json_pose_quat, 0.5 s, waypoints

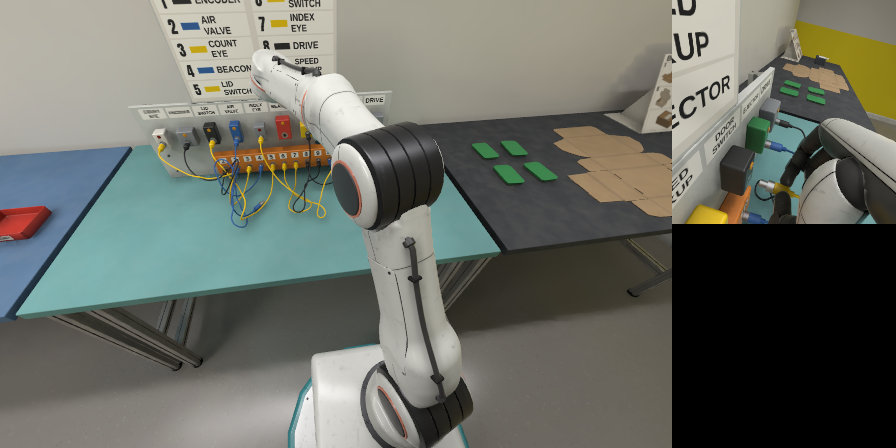R 724 58 989, 37 -4 -93, -7 -100 2, 0, tips 25 51 154, 26 80 156, 9 64 89, -15 60 80, -31 59 73. Base. Head -8 49. Camera 19 146 1407, 65 -9 -75, -14 -99 0
{"arm": {"position": [0.724, 0.058, 0.989], "rotation": [0.015, 0.982, -0.033, 0.187], "gripper": 0.000, "thumb": [0.025, 0.051, 0.154], "index": [0.026, 0.080, 0.156], "middle": [0.009, 0.064, 0.089], "ring": [-0.015, 0.060, 0.080], "little": [-0.031, 0.059, 0.073]}, "base": [0.000, 0.000, 0.000], "head": [-0.135, 0.849]}

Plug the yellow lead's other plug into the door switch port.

{"arm": {"position": [0.730, 0.060, 0.989], "rotation": [0.014, 0.981, -0.033, 0.190], "thumb": [0.026, 0.060, 0.150], "index": [0.028, 0.071, 0.151], "middle": [0.009, 0.064, 0.090], "ring": [-0.015, 0.061, 0.079], "little": [-0.030, 0.059, 0.072]}, "head": [-0.133, 0.849]}
